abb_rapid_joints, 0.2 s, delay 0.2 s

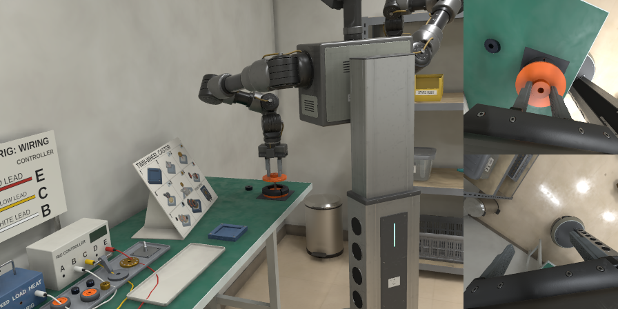R joints 153 53 -140 111 -84 33 -145, 424 -447 443, 0 0 -100, -99 -16 0, 110. L joints 82 28 -118 134 -71 -27 155, 317 210 92, 0 0 -100, -63 -78 0, 35. Torso joints 830. Base. Camera -1406 919 631, 93 -29 -23, -31 -95 -8
T_ROB_R: MoveAbsJ [153.1,53.0,-140.0,111.3,-83.6,32.8,-145.1], vmax, fine, tool0;
T_ROB_R: g_MoveTo 110.0;
T_ROB_L: MoveAbsJ [81.5,27.9,-118.1,134.5,-71.2,-27.5,155.0], vmax, fine, tool0;
T_ROB_L: g_MoveTo 35.1;
Set_torso [829.6];
Set_base [0.0,0.0,0.0];

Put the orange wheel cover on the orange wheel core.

T_ROB_R: MoveAbsJ [153.1,52.9,-140.0,111.3,-83.6,32.9,-145.1], vmax, fine, tool0;
T_ROB_L: MoveAbsJ [80.1,28.1,-118.4,133.4,-70.8,-28.6,153.8], vmax, fine, tool0;
T_ROB_L: g_MoveTo 0.0;
Set_base [0.1,0.0,0.0];
